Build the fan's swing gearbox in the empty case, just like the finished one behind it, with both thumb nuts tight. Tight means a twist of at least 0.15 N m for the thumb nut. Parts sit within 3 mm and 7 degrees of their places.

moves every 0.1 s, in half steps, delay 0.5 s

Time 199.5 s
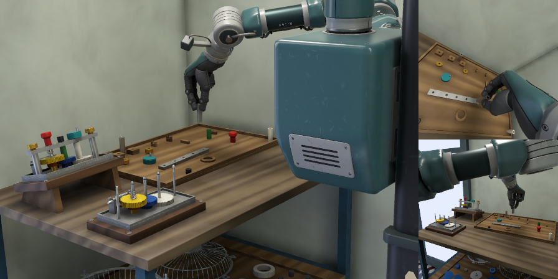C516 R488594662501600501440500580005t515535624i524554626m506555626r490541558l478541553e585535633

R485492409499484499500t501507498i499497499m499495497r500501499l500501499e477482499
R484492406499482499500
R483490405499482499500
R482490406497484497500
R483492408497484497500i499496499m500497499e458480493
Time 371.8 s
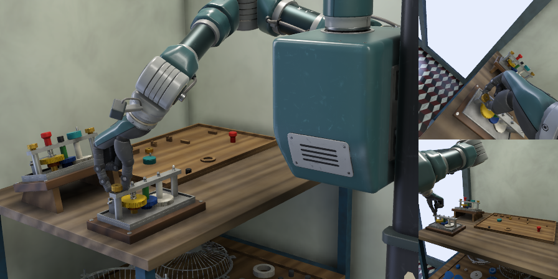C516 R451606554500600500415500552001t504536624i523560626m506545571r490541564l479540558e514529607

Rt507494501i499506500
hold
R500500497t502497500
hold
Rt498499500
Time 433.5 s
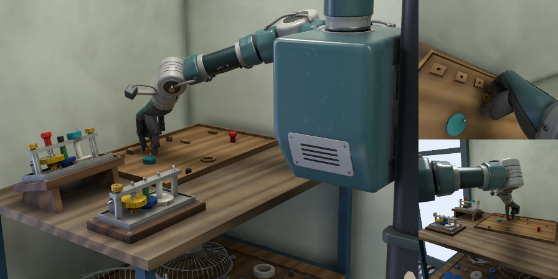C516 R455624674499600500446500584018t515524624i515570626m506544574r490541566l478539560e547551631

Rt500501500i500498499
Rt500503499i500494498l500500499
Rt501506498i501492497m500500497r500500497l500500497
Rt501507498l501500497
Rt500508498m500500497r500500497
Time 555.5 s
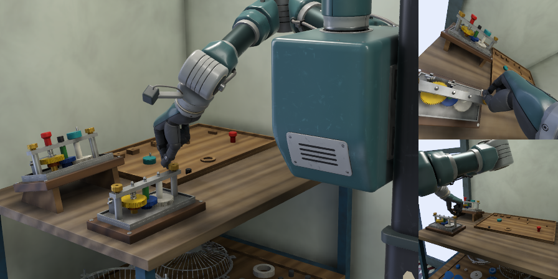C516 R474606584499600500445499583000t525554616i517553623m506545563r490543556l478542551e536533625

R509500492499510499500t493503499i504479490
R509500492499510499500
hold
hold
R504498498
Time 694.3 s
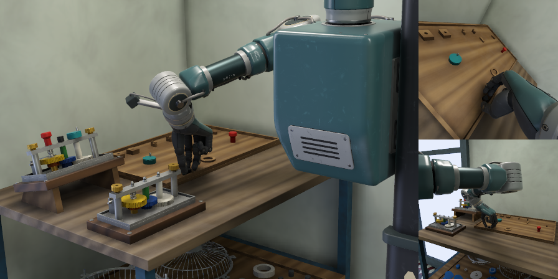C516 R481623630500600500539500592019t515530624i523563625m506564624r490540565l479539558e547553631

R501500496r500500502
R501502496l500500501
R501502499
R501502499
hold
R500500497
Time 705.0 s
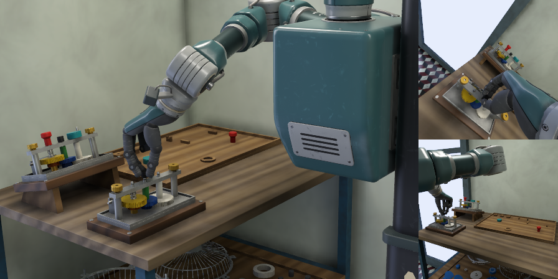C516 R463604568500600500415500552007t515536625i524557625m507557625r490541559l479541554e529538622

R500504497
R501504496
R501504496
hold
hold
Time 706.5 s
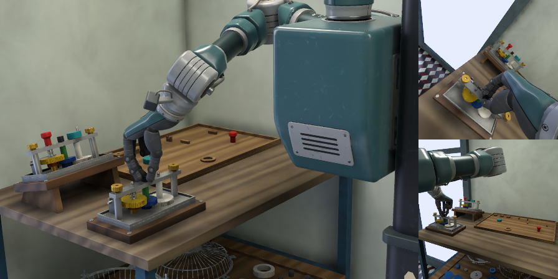C516 R463606567500600500415500552006t515536625i524557625m507557625r490541559l479541554e529539622

hold
R500500497
hold
hold
hold
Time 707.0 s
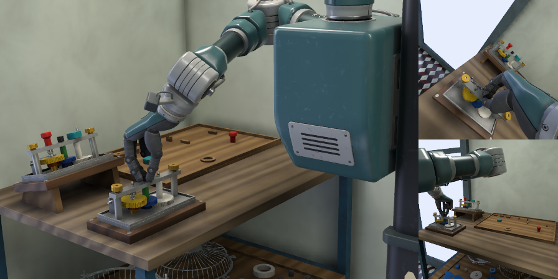C516 R463606568499600500415499552002t515538624i524555625m506555624r490541559l478541554e529539623

hold
hold
Rl501500500
hold
hold
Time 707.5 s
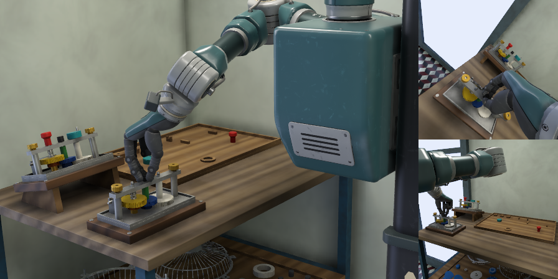C516 R463606568500600500415500552002t515539623i524555625m506556625r490541559l478541554e529539623

hold
hold
hold
hold
hold
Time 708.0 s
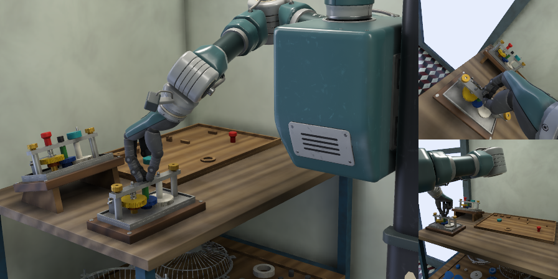C516 R463606568500600500415500552002t515539623i524555625m506555625r490541559l478541554e529539623

hold
R500500497
hold
hold
hold
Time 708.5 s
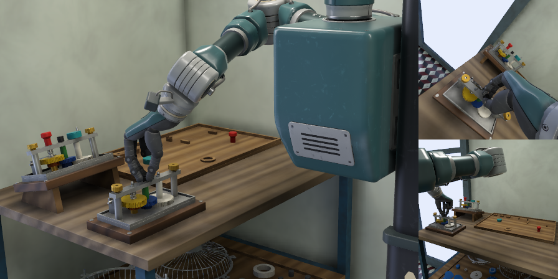C516 R463606568500600500415500552002t515539623i524555625m506555625r490541559l478541554e529539623

Rt501503500i499500500
Rt501495501i500506501m500506501r500500502l501499501
Rt501485501i500516501m500516501r500499505l501499504
Rt500479500i500520500m500521500r500499506l501498505
Rt500482500i500517500m500516500r500499505l501499504
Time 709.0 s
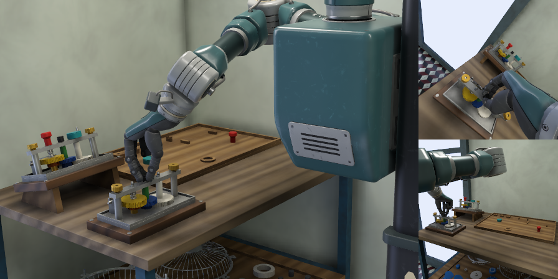C516 R463606568500600500415500552002t514538623i524556625m506556625r490541559l477541554e529539623

Rr500500503
hold
Rm500501500
hold
hold
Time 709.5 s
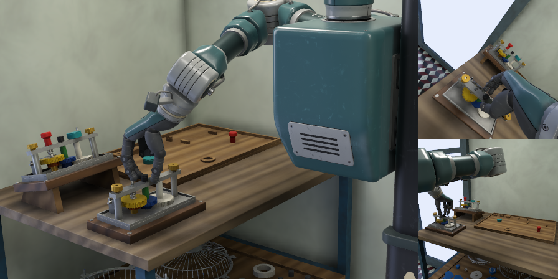C516 R463606568500600500415500552034t515523624i524572626m506572625r490540564l478539558e529539623

R500496497
R500486494
R498474493
R498462496
R501456508
R501460535
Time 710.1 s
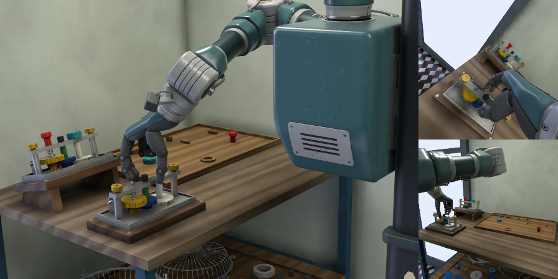C516 R463606568500600500415500552046t515516624i524577626m506577625r490540566l479539559e529539623

R502474561
R503488578500498500500
R504500583500496500500
R502504582500496500500
R503502581
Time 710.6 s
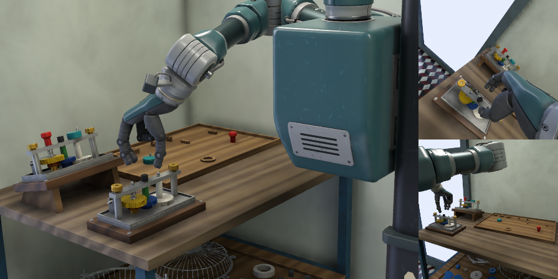C516 R463597569500600500414499552046t515516624i524577626m506577625r490540566l479539559e530535623

R502502582500496500500
R504502583
R505500585501498501500
R505500582501498501500
R502506579501496501500
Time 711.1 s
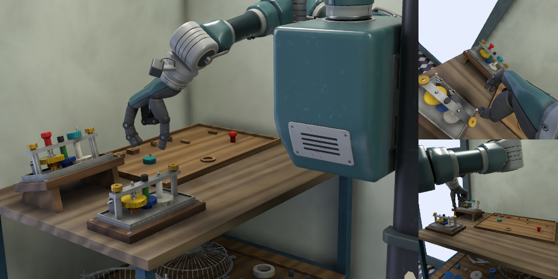C516 R463596591500600500413500550046t515516624i524577626m506577625r490540566l479539559e547535630

R496514577
R489520579500496500500e514508502
R485522577
R482524578501498501500
R483528576503498500500
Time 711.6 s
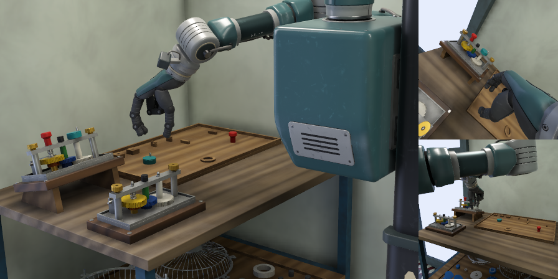C516 R464596614500600500412500547046t515516624i524578626m506577625r490540566l479539559e562537634

R483528573501496499500
R481530569
R481532558
R487532545
R492532527
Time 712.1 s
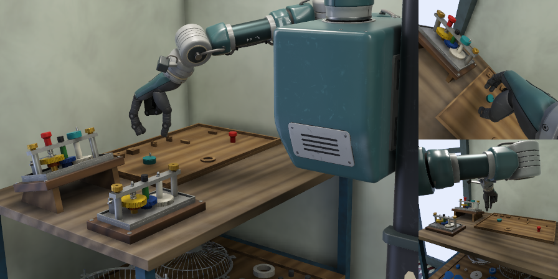C516 R461603636500600500410500544046t515516624i524578626m506577625r490540566l479539559e565540635

R497532513
R500528503501500501500
R501520499
R500510497
hold
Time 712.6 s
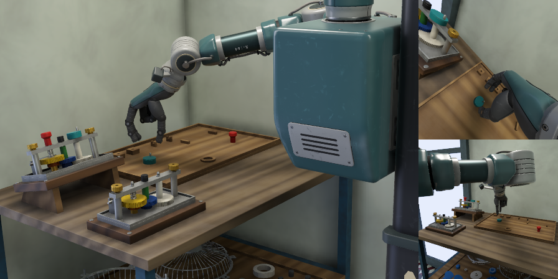C516 R457611653501600500410501543046t515516624i524578626m506577625r490540566l479539559e560545634

hold
R501498496
hold
Rt500502500i500499500
R501502496t500506500i500497500m500497500r500500499l500500499
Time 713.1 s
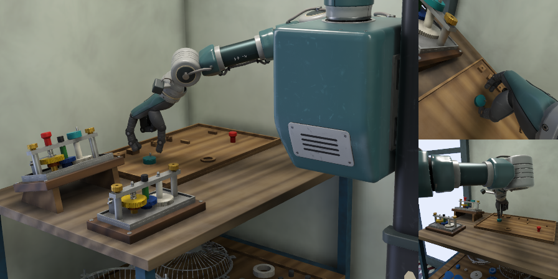C516 R456617654500600500410500543046t515516624i524578626m506577625r490540566l479539559e559549634

R503506497t500501500i500499500m500499500r500500501l500500501
R503510497i500499500m500499500
R501510499t500498500r500500501l500500501
R500510497
R501510496
R501510496
R500510497
R500508497
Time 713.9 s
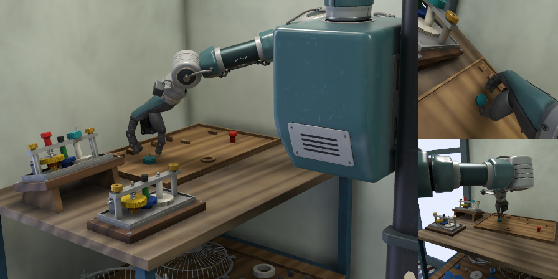C516 R457619654500600500410500543042t515519624i524576626m506576625r490540566l479539560e559549634

R501508499
R500506497
hold
R501502496
hold
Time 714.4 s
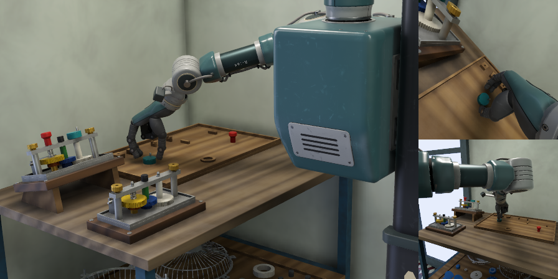C516 R457622654500600500410500543043t515518624i524576626m506576625r490540567l479539560e558551634

R501502499
hold
hold
hold
hold
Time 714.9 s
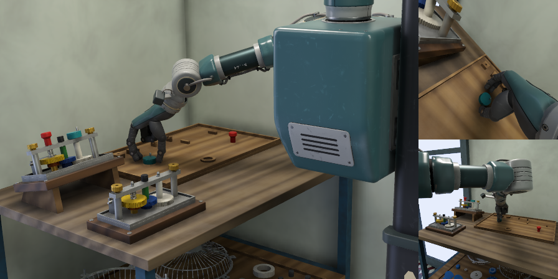C516 R456623654500600500410500543043t515518624i524576626m506576625r490540567l479539560e558552634

R501498496t500504500i500495500m500496500
Rt500505500i500494500m500495500
Ri500494500
Rt500504500i500494500m500495500
Rt500504500i500494500m500495500
Rt500504500i500494500m500495500
Rt500504500i500494500m500495500
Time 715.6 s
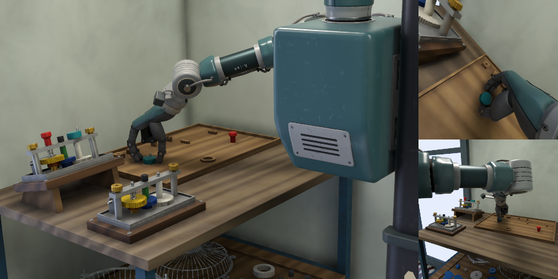C516 R457624654500600500410500543040t515519624i524573626m506574625r490540567l479539560e558552634

Rt500499500i500499500m500495500
Rt500504499i499497499m500499499r500500499l500500499
Rt501510498i499496499m500498499r500500497l500500498
Rt501512498i499495499l501500497
Rt501510498m500497499r500500497
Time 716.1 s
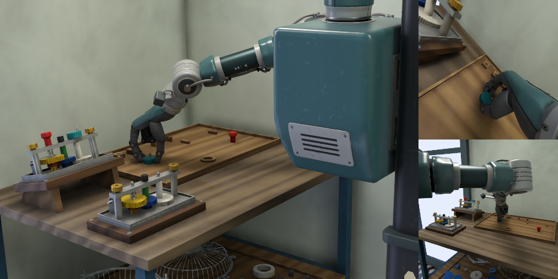C516 R457624654500600500410500543027t515524625i524565626m506567625r490540567l479539560e558552634

Rt501510498i499494498m500496498r500500497l501501497
Rm500495498r500500497
Rr500500497l500500498
R500490497t501510498r500500497l500500498
R500478497l500500498
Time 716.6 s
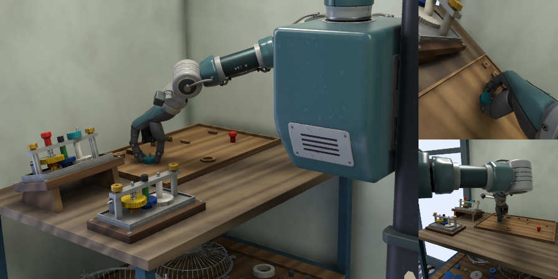C516 R457624654500600500410500543025t515525624i524564626m506566625r490540564l479539558e558552634

R500464497t501511498r500501497l500501498
R501456493l500501498e504476501
R503448484500504500500
R504444471500508500500
R508452449500510500500r500501499l500501499
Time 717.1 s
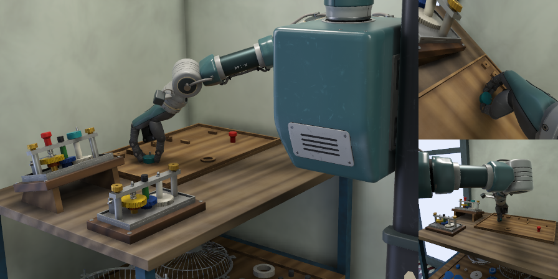C516 R457623654500600500410500543025t515525624i524564626m506566625r490540560l479540554e558552634

R511464430500514500500
R512474414500516500500
R513480407500516500500r499501499
R512480409499516499500
R512478411499516499500
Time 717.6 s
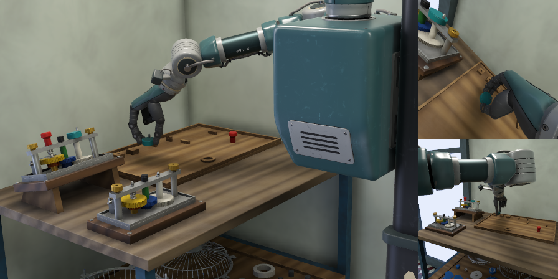C516 R457610650500600500411499546025t515525625i524564626m506566625r490541557l479541552e560545634

R510478413501516499500
R510478413501516499500e467480492
R510480413499514499500
R512480414499514499500
R512484414499516499500
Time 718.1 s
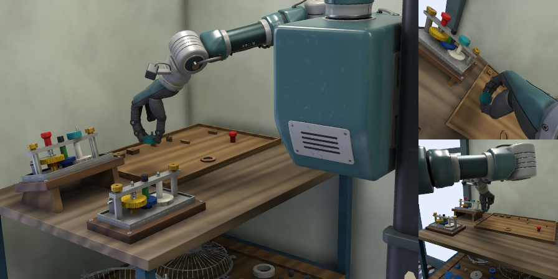C516 R460603627499600500419499559025t515525625i524564626m506566625r490542556l478542551e561541634

R512490414500516500500
R513496413501516499500
R515498414501514499500
R514500418499510499500
R511502427499506499500
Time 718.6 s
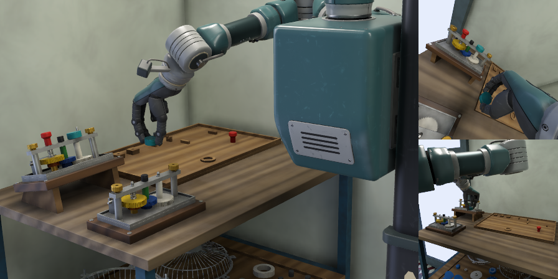C516 R463598604499600500429499570025t515525625i524564626m506566625r490542556l478542551e552537632

R509506441
R506512457500502500500
R503518476
R501520490
R500512497
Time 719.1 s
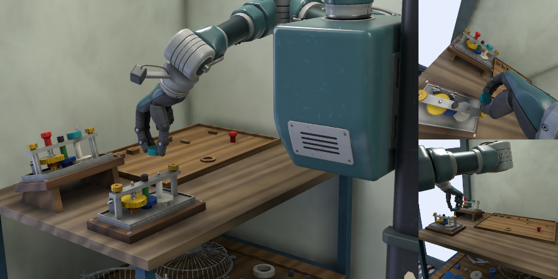C516 R467597582499600500438500579025t515525625i524564626m506566625r490542556l478542551e536535626

hold
hold
hold
hold
R500500497
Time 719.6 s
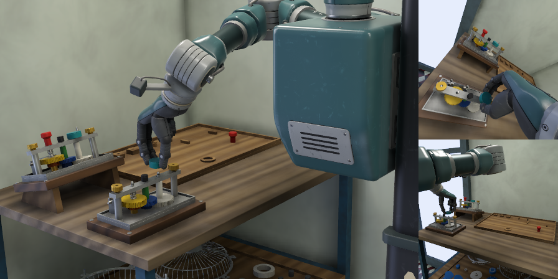C516 R468601575500600500439500579025t515525625i524564626m506566625r490542556l478542551e529537622

R498502496
R498504496
R500504497
R500504497
R500504497
R500504497
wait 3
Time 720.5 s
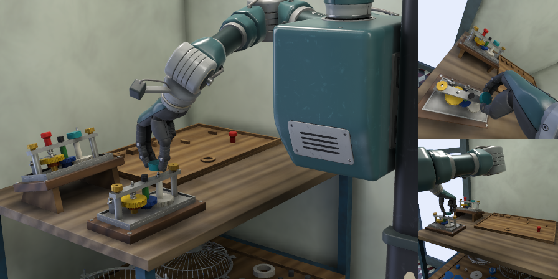C516 R468602575500600500439500579025t515525625i524564626m506566625r490542556l478542551e528538622

hold
R503500497
R503502497
R501504499
hold
R500504497
R501504496
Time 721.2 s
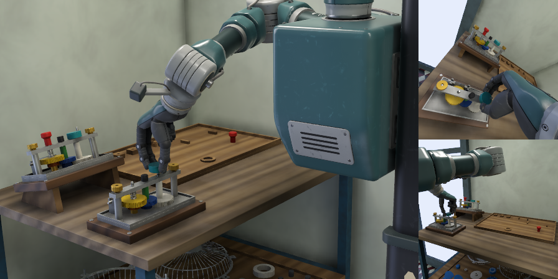C516 R468603574500600500439500579025t515525625i524564626m506566625r490542556l478542551e528538622

hold
R500502497
hold
R500502497
R501502499
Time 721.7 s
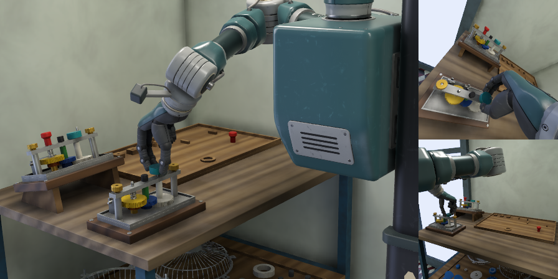C516 R468604575500600500439500579025t515525625i524564626m506566625r490542556l478542551e528539622

R501502499
R501502499
R500504497
R500504497
hold
